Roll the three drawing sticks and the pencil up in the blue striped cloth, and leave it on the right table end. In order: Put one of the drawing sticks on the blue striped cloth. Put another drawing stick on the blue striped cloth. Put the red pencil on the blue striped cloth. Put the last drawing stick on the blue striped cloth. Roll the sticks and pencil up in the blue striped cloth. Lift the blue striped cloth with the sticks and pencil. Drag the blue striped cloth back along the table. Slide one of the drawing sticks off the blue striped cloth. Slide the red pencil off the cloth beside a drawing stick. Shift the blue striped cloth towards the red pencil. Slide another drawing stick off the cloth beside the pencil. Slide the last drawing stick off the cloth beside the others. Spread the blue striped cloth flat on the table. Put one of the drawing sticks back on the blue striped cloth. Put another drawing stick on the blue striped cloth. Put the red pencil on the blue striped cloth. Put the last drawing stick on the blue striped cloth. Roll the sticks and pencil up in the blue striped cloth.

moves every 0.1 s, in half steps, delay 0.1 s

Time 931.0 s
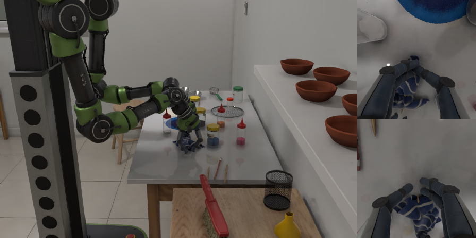C522 R509669601500600494400500494014t500484645i512515647m488515647e425620548 L507672647500600500597500523000t500502641i512497643m488493645e403620649

R498500501500498500500
R497500505498498501500t500501500i500499500
R498500510497496500500
R497500513497496500500t500502499i500498499m500498499
R499500514497496500500t500501500i500499500m500499500
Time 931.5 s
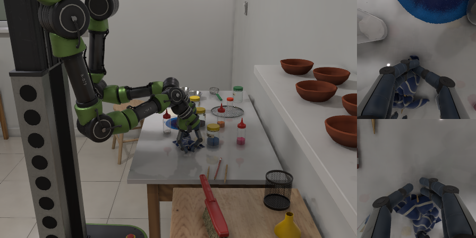C522 R508670602500600493400499492013t500485645i512514647m488514647e425620549 L507672647500600500597500523000t500502641i512497643m488493645e403620649

R497502515
R496502514497498500500
R497502513
R497500513
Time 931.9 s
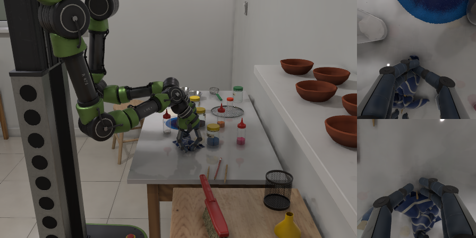C522 R508670604500600491400499491011t500486645i512514647m488514646e426620550 L507672647500600500597500523000t500502641i512497643m488493645e403620649

R499498514
R497498513
R497500513
R497502513
